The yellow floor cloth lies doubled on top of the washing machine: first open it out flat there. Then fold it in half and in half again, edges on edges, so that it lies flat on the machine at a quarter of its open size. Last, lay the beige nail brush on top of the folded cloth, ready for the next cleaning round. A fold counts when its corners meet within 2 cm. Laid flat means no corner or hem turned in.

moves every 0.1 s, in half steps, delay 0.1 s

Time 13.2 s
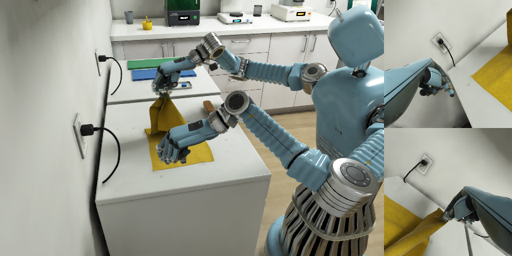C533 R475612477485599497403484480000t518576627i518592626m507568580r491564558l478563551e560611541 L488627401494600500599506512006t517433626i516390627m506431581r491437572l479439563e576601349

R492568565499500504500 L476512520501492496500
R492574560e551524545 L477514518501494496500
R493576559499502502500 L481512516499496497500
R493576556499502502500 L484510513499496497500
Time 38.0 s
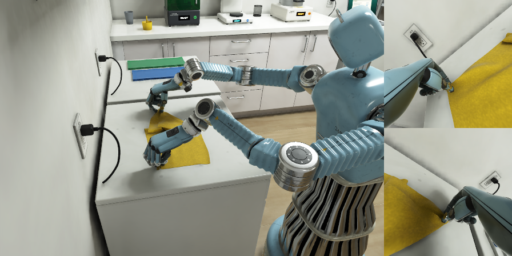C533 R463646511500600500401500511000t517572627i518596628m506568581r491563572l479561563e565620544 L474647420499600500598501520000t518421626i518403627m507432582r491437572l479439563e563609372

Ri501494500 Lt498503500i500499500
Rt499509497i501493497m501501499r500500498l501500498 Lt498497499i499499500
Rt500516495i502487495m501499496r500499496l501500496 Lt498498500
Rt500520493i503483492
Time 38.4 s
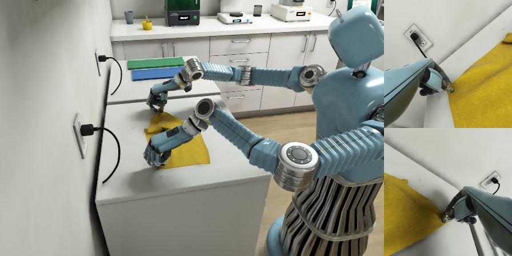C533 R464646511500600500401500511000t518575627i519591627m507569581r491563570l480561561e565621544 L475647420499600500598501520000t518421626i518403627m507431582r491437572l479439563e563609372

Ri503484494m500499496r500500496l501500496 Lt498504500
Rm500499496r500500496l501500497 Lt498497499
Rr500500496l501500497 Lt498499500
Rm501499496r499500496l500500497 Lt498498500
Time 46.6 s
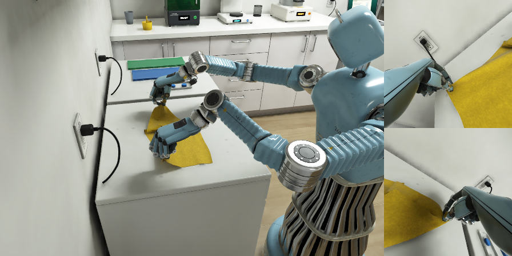C533 R469634513496600500400496508000t516577627i520591627m507572569r490564558l478563551e570613550 L482634419495600499598505520000t517418626i520405628m506431579r490435558l478437551e566601364

R544418514500492507500t502510496i502491497 L561420489498500506500t501487495i500514496m501501496
R549424514500492507500i502492497 L565424487498500506500i501513496
R553430515500494507500t501509497m500498498 L570428487498500506500t501487495
R556434517500494507500t501509497 L574432488498500506500t501487495e523460470
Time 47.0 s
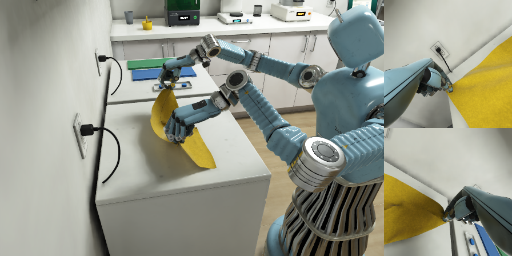C533 R479617516490599500401490503000t516576627i519591627m507572569r490564558l478563551e579603558 L495617416489599498597511520000t516419626i519405628m506432579r490435558l478437551e570594357

R558434518500494507500 L577436488498500506500
R559436517500494507500e547482523 L580436487498500506500i501512496
R559440517500494507500e533510516 L578438486497500505500e529448476
R556444517501494506500i500493498 L575442486497500505500t501488495e541426472
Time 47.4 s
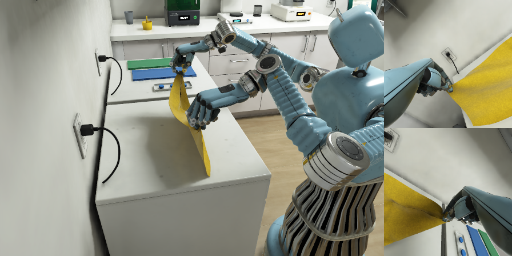C533 R491603519483599500401483498000t516576627i519591627m507571569r490564558l478563551e590600563 L512603413483598497597517520000t516419626i518405628m506432579r490435558l478437551e576585351

R549450517499494504500 L567448488498500503500e542428475
R530468509501496503500 L540468491499500502500e525462488
R509490504 L514490497m502501496e507490497
Le503494499
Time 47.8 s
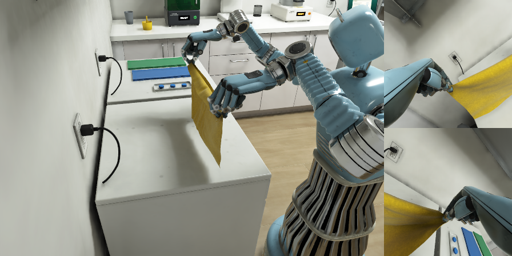C533 R500594522479598499402479495000t515576627i518591627m507571569r490564558l478563551e592603564 L523594411479598496596521519000t516419626i518405628m506434580r490435558l478437551e582576347

hold
Lm502501496
hold
hold
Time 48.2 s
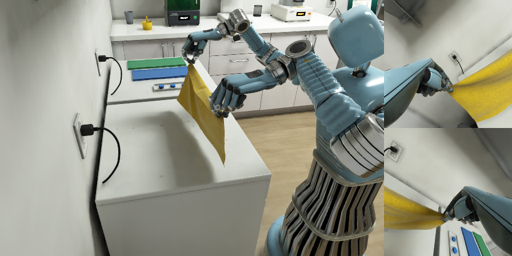C533 R500594522480598499402480495000t515576627i518591627m507571569r490564558l478563551e592603564 L523594411480598496596520519000t516420626i518405628m506435580r490435558l478437551e582575347

hold
hold
hold
hold
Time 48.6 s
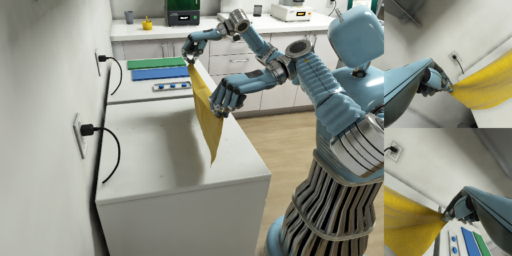C533 R500594522480598499402480495000t515576627i518591627m507571569r490564558l478563551e592603564 L523594411480598496596520519000t516420626i518405628m506435580r490435558l478437551e582575348

hold
hold
hold
hold
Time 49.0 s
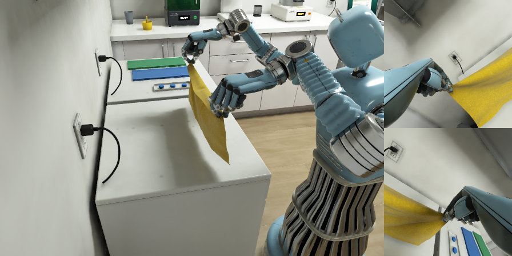C533 R500594522480598499402480495000t515576627i518591627m507571569r490564558l478563551e592603564 L523594411480598496596520519000t516420626i518405628m506435580r490435558l478437551e582575348

hold
hold
hold
hold
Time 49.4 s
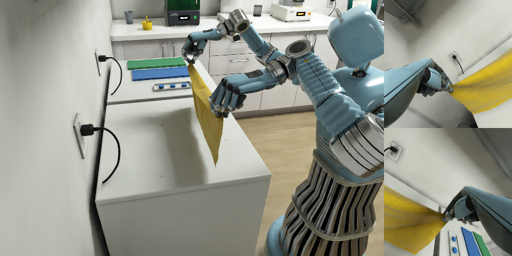C533 R500594522480598499402480495000t515576627i518591627m507571569r490564558l478563551e592603564 L523594411480598496596520519000t516420626i518405628m506435580r490435558l478437551e582575348

hold
hold
hold
hold
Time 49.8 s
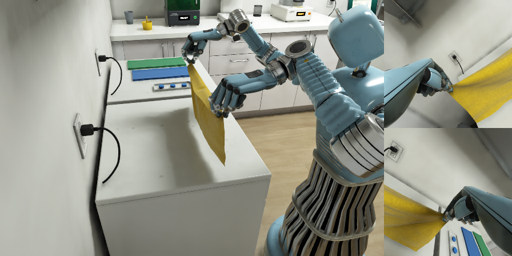C533 R500594522480598499402480495000t515576627i518591627m507571569r490564558l478563551e592603564 L523594411480598496596520519000t516420626i518405628m506435580r490435558l478437551e582575348

hold
hold
hold
hold
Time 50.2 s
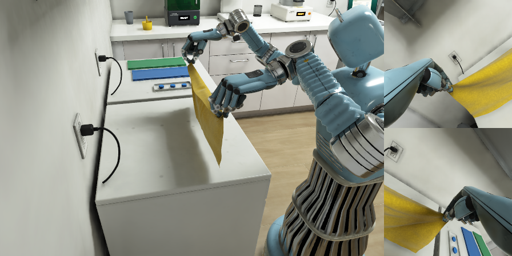C533 R500594522480598499402480495000t515576627i518591627m507571569r490564558l478563551e592603564 L523594411480598496596520519000t516420626i518405628m506435580r490435558l478437551e582575348

hold
hold
hold
hold
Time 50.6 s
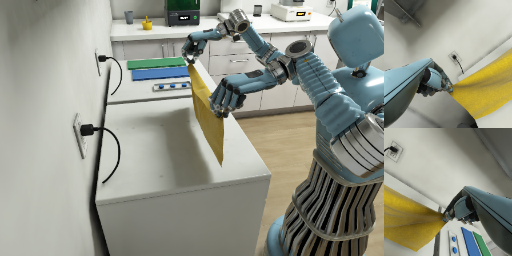C533 R500594522480598499402480495000t515576627i518591627m507571569r490564558l478563551e592603564 L523594411480598496596520519000t516420626i518405628m506435580r490435558l478437551e582575348

hold
hold
hold
hold
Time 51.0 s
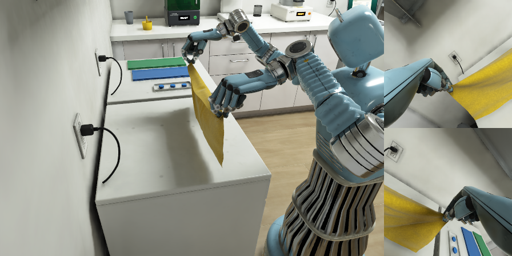C533 R500594522480598499402480495000t515576627i518591627m507571569r490564558l478563551e592603564 L523594411480598496596520519000t516420626i518405628m506435580r490435558l478437551e582575348

hold
hold
hold
hold
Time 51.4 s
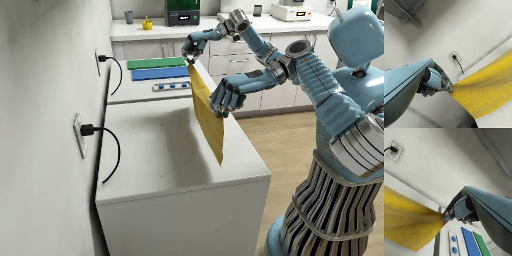C533 R500594522480598499402480495000t515576627i518591627m507571569r490564558l478563551e592603564 L523594411480598496596520519000t516420626i518405628m506435580r490435558l478437551e582575348

hold
hold
hold
hold
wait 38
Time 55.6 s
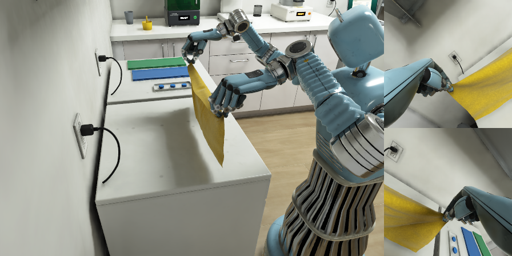C533 R500594522480598499402480495000t515576627i518591627m507571569r490564558l478563551e592603564 L523594411480598496596520519000t518419626i518405628m506435580r490435558l478437551e582575348

hold
hold
hold
hold
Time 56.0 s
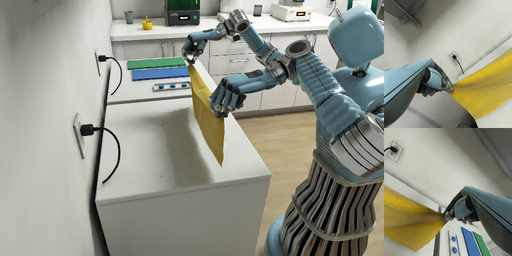C533 R500594522480598499402480495000t515576627i518591627m507571569r490564558l478563551e592603564 L523594411480598496596520519000t518419626i518405628m506435580r490435558l478437551e582575348

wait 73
R469520493500498500500 L469520493
R437542486499494502500 L439542487501500503500
R425554485499494502500 L427556483
R430554485499494504500 L428554484
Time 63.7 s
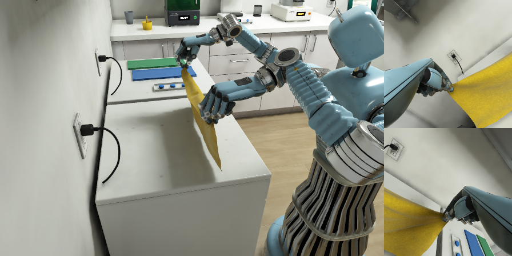C533 R489602520480598498402480492000t515576627i518591627m507571569r490564558l478563551e589601563 L512602409480598496596521519000t518419626i518405628m506435580r490435558l478437551e580581347

R434554486499494504500 L433556485499500504500
R433560485499496504500 L434562486
R433562485499496504500 L434562483e491536503
R435560484499494504500t501509497 L435562484501500503500e488536506
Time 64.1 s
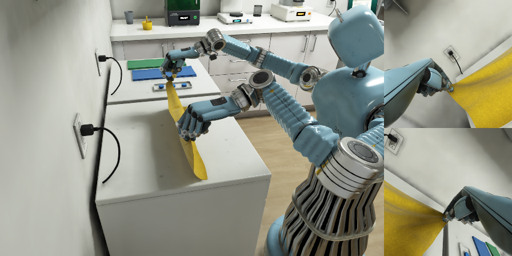C533 R474615517478598497403478488000t515576627i518591627m507571569r490564558l478563551e580608558 L497615406479598495596522519000t518419626i518405628m506435580r490435558l478437551e577590348

R434560486 L435562484e486540510
R433562485501496503500 L434562486499500504500e486538513
R433562485501496503500 L434560486e486536517
R434560486499496504500 L435562484e484538520
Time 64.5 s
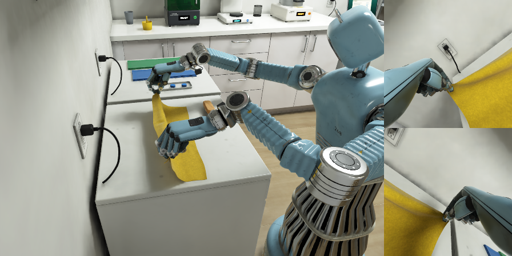C533 R459628514478597496404477485000t515576627i518591627m507571568r490564558l478563551e571617550 L482628403477597495595523519000t518419626i518405628m506435580r490435558l478437551e574598351

R430554485499494504500 L429556483501500503500e484534523
R427546483499494504500 L427546483499500504500e479530530
R435536484499496504500 L437536486e482524529
R452536489501498503500 L452538489
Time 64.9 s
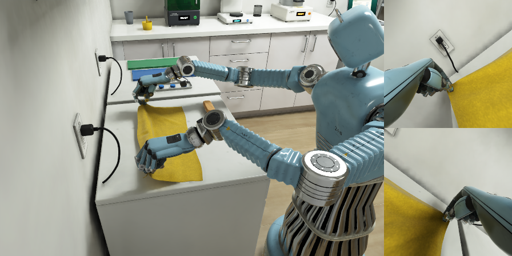C533 R443639511476597494405476481000t516576627i518591627m507571568r490564558l478563551e560622539 L466639400477597495595524519000t518419626i518405628m506435580r490435558l478437551e570604357

R481530496 L480532494
R504526501501500503500 L507528500
R510514502 L510514502
L504504501501500503500
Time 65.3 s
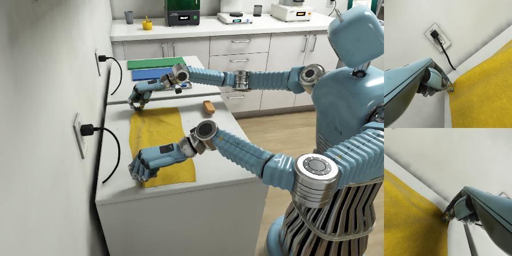C533 R442645510475597495405475480000t516576627i518591627m507572568r490564558l478563551e560624537 L465645399476597495595525519000t518419626i518405628m506435580r490435558l478437551e570608358

hold
hold
hold
hold
hold
L501498498
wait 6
Rt501507497i501495498m500498500r500500501l501500501 Lt499490496i501509497m501501497r499500501l501500501
Rt501502499i499505500m500499502r500499505l501500503 Lt499498499i500499499m501499499r500502504l501500503
Rt501493500i498516501m500499506r500499511l502497507 Lt499508500i499488499m501498500r500500507l502503507
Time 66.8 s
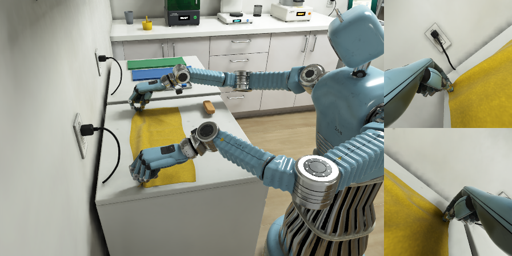C533 R441645510475597495405475480000t516576627i519591627m507571569r490564558l478563552e560624537 L465645399475597495595526519000t518419626i518404628m506435580r490436558l478437552e570608358

Rt500489501i498519501m500496509r500499510l502498510 Lt498512501i498485500m501496501r500501507l502502509
Rt499489500m500497508r500500505l501499507 Lt496516501i498487500m501497500r500500505l501501507
Rt500498500m500500507r500500503l500501503 Lt497510501i499494500m501498500l501499504
Rt500500499r500500503l501501502 Lm500499500r500500503
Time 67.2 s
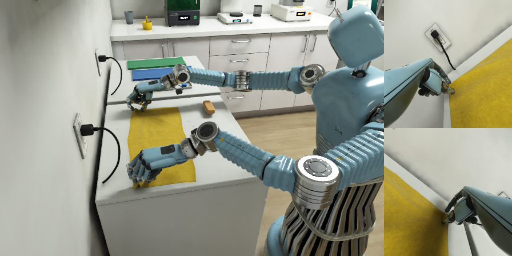C533 R441645510475597495405475480006t516566627i516610627m507567578r490563569l479560561e560624537 L465645399475597495595526519004t516432626i516389628m507432581r491437567l479440561e570608358

Rt500499500 Lt500500501i500501500
Rt501501498 Lt500501498i500501500r500500503
Rt500503498 Lt500497498
R500482500 L501480498r500500502
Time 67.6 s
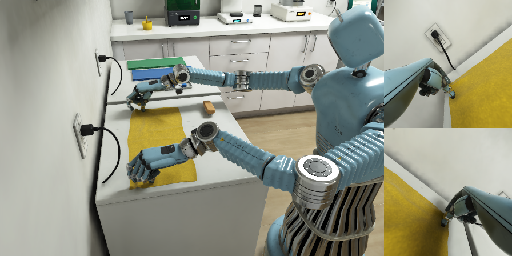C533 R441645510475597495405475480009t517565627i516611627m507570582r491563572l480561563e560624537 L465645399475597495595526519011t517437628i516389628m507430582r491436570l480439563e570608358

R500450500 L502446497499500497500
R514436512502500494500 L521434488500500493500
R536448532503500485500 L553450473503500485500t499498499e525454461
R554464545504500481500 L573470461505500479500e536458447
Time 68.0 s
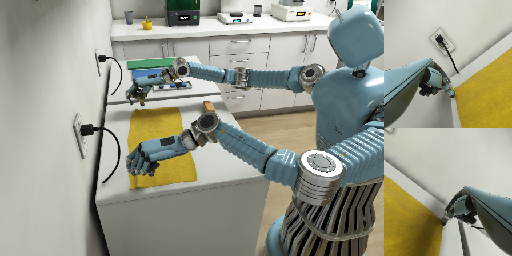C533 R444635513479598496404478480008t517566627i516611627m507570582r491563572l480561563e560618540 L468634397479598495596522519009t517435627i516389628m507430582r491436571l480439563e572600354

R563478553506500477500 L582482459506500477500e542466446
R563488553504498476500 L581490461504500476500
R559490548503498478500 L576490460504500476500
R545492536504500483500m500499500 L558492472503500482500
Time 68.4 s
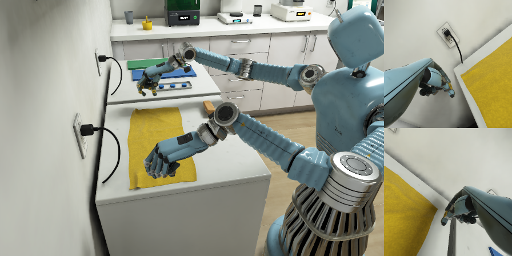C533 R456631523492600498402492480008t517566627i516611627m507570582r491563572l480561563e565613546 L484631389492600498598508520008t517434626i516389628m507430581r491436571l480439563e580595345

R520496516t500501500 L528498488501500491500
R504502505501500496500
R500502500 Lt500499500m500501500
L501500498
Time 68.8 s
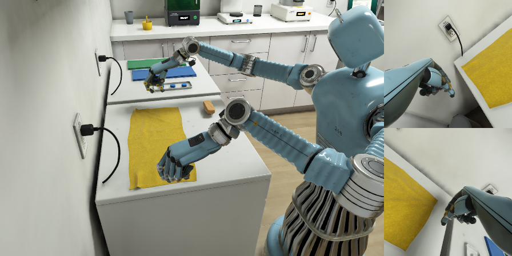C533 R462631528500600500402500480008t517566627i516611627m507570582r491563572l480561563e567610549 L492630386500600500598500520008t517434626i516389628m507430581r491436571l480439563e584593341

R500510486 L491508513t500499500m499500500
R496530461500504500500 L469526542500502500500t500500499
R492546448500506500500 L452540562
R494550449500506500500 L449542567500502500500
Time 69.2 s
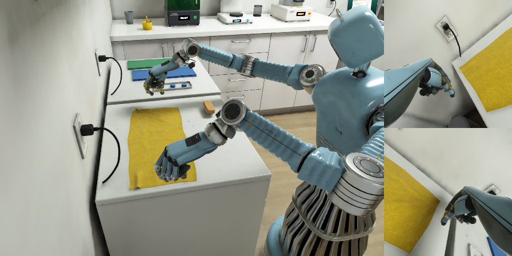C533 R461635522501600500402501481008t517566627i516611627m507570582r491563572l480561563e566613547 L487634392501600500598500519007t517433626i516389628m506430581r491436571l480439563e577597347

R497546462m499499500 L460542555t499501500e460520550
R499540480500502500500 L476544532m500501500e479518530
R500534493 L490540515501502503500m501501500
R501526498 L498532506t499501500
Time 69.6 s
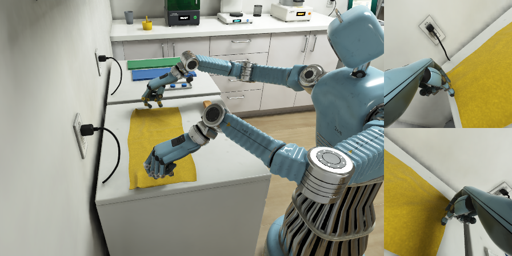C533 R460645515501600500401501484008t517566627i516611627m506570582r491563572l480561563e566618546 L479644402501600500598499518007t517433626i516389628m506430581r491436571l480439563e571601355

R501516498 L500522500
Rt499501500m501499500
hold
hold
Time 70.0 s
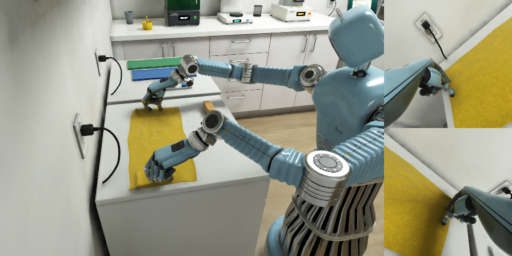C533 R460647515500600500401500484007t517567627i516611627m507569582r491563572l480561563e566619546 L479647402499600500598501517007t517433626i516389627m507431581r491436571l480439563e571602355

hold
Rt499505501i500495500 Lt499496502i500505500
Rt499507500 Lt499495500
R502508501t499506499 Lt499494499i501505500
Ri500496501 Li501505501
Ri500496501
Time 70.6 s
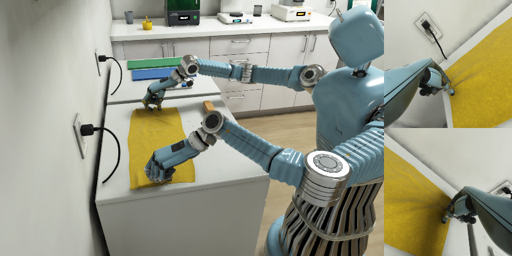C533 R460647515500600500401500484000t517572627i516608627m507569582r491563572l480561563e566619546 L479647402500600500598500518000t517429627i516393627m507431581r491436571l480439563e571603355

R502508501i500496501 Li500504501
Rt499501501i500495501 Li500504500
Rt499497501 Li500505500
Ri501495500 Lt498503502
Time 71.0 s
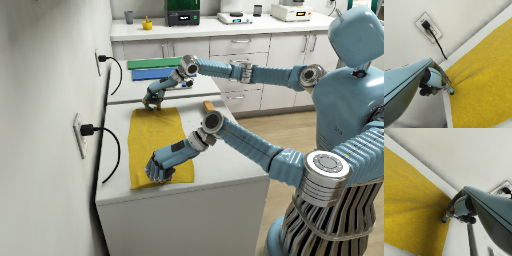C533 R460647515500600500401500484000t518574627i516605627m507567582r491563572l480561563e566619546 L479647402499600500598501518000t518425627i517397627m507432582r491436571l480439563e571603355

R502510501i501495500 Lt498505501i500505500
Rt498496501i501495500 Li501505500
Ri500495500
Ri500495500 L503508499i501505500
